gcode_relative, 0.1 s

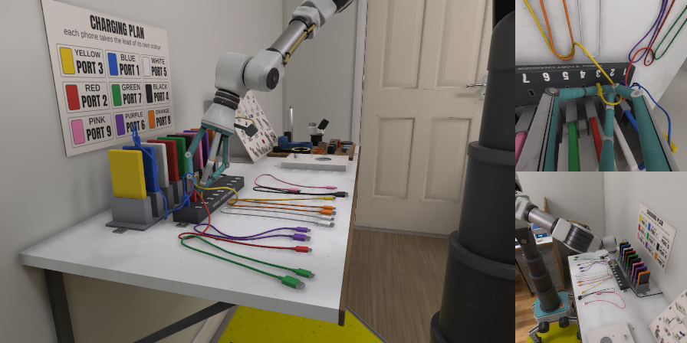R 583 -112 52, 26 30 -92, 41 83 38, 14, tips 0 -12 196, 6 -1 200, 20 11 195. Base. Camera 214 562 286, 30 -92 -25, -95 -30 -2

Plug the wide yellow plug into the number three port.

G91 G1 X0.0 Y0.0 Z0.0 A0.0 B0.0 C0.0 S57.6
M100 (thumb) 0.0 -3.2 4.5
M100 (middle) -26.1 16.6 22.4
